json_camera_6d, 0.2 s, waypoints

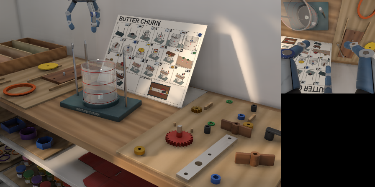R -197 -251 1151, 1 92 39, -51 -33 80, 100, tips 0 -62 147, 48 28 147, -49 29 147. Base. Camera 475, -1 -92 -39
{"arm": {"position": [-0.197, -0.251, 1.151], "rotation": [-0.863, 0.205, -0.462, -0.505, -0.330, 0.797], "gripper": 0.100, "thumb": [0.000, -0.062, 0.147], "index": [0.048, 0.028, 0.147], "middle": [-0.049, 0.029, 0.147]}, "base": [0.000, 0.000, 0.000]}

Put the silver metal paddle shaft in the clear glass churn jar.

{"arm": {"position": [-0.210, -0.268, 1.189], "rotation": [-0.863, 0.208, -0.461, -0.506, -0.334, 0.795], "gripper": 0.082, "thumb": [0.000, -0.054, 0.147], "index": [0.038, 0.022, 0.147], "middle": [-0.039, 0.023, 0.147]}, "base": [0.000, 0.000, 0.000]}
